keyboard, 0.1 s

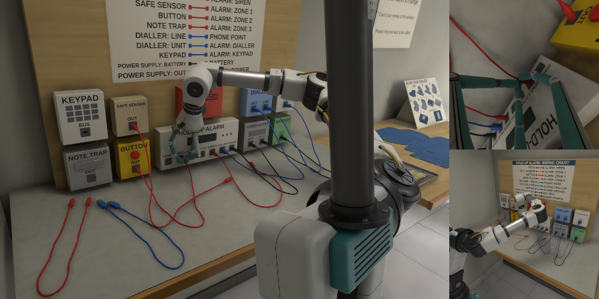R -123 443 958, -18 94 27, -53 -33 78, 19, tips 0 -19 167, 7 -13 194, -7 -13 195. Base. Camera 495, 2 39 92, 100 -5 0

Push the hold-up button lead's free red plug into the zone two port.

> d5 s6 x12
